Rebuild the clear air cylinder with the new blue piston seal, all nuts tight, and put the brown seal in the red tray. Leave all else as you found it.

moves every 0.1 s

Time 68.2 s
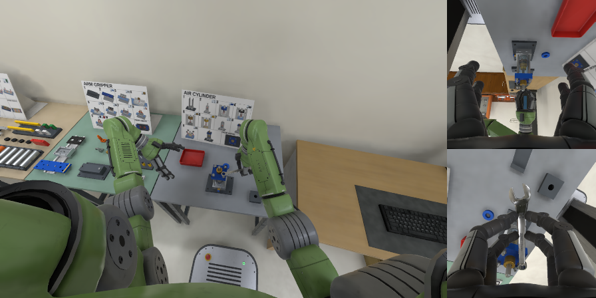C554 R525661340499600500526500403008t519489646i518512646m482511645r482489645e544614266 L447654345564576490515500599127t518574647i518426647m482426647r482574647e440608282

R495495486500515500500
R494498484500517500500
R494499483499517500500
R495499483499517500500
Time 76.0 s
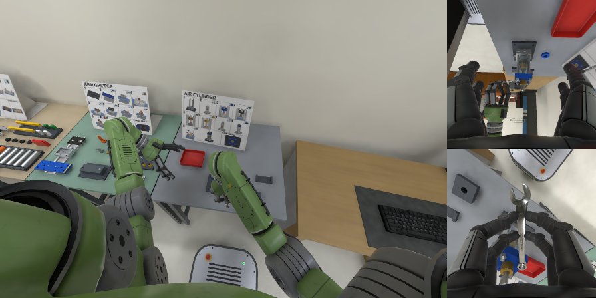C554 R502667313500600500412500452008t519489646i518512646m482511645r482489645e543622250 L447655345564576490515500599127t518574647i518426647m482426647r482574647e440610282

R508500502500491500500
R508499503501491500500
R508499503501491500500
R508499503500491500500
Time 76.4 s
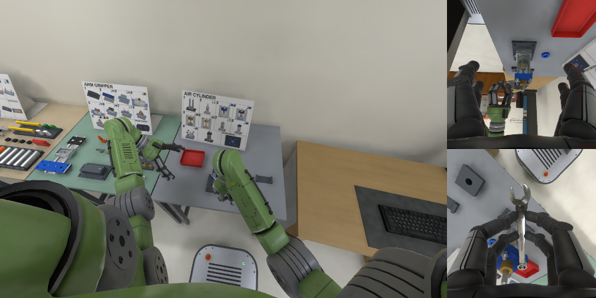C554 R505667315500600501419500441008t519489646i518512646m482511645r482489645e544621250 L447655345564576490515500599127t518574647i518426647m482426647r482574647e440610282

R507500503500491500500
R507500503500491500500
R507499504500491500500
R507499504500491500500
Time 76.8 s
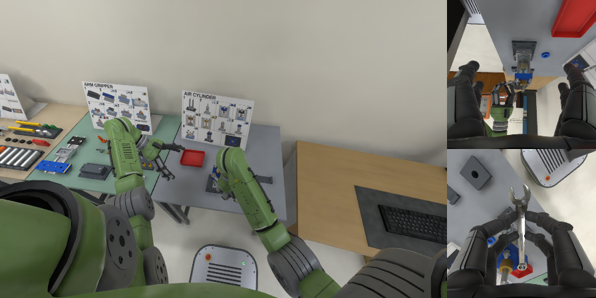C554 R507667317499600500428500431008t519489646i518512646m482511645r482489645e544621251 L447655345564576490515500599127t518574647i518426647m482426647r482574647e440610282

R507499504501491500500
hold
R502499499500498500500
R501499498
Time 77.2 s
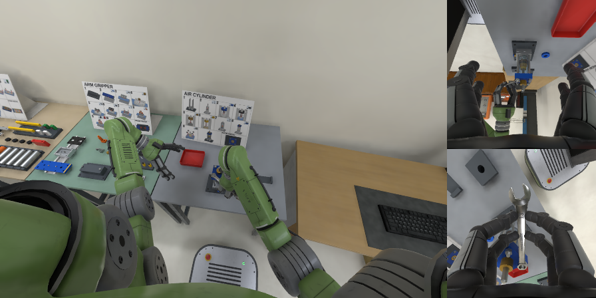C554 R509667319499600500434500425008t519489646i518512646m482511645r482489645e544620251 L447655345564576490515500599127t518574647i518426647m482426647r482574647e440610282

hold
hold
R500500497500502500500
R499500496500504500500
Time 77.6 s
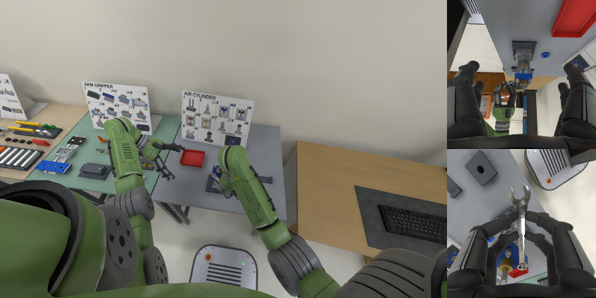C554 R508667318500600500433500426008t519489646i518512646m482511645r482489645e544620251 L447655345564576490515500599127t518574647i518426647m482426647r482574647e440610282

R499499496
R501498498
R501497499t499532480i501454464m501455464r501546463
R501496499
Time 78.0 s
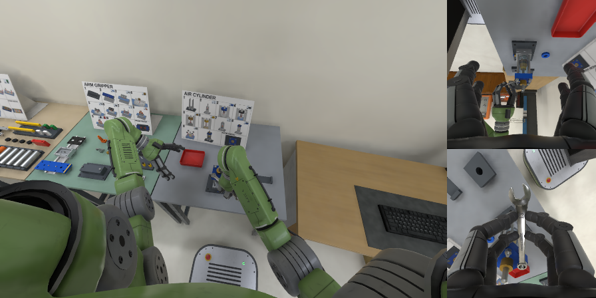C554 R508667318500600500431500427008t518489646i518512646m482511645r482489645e544620251 L447655345564576490515500599127t518574647i518426647m482426647r482574647e440610282

R501495498
R501494498
R501493498
R501492498
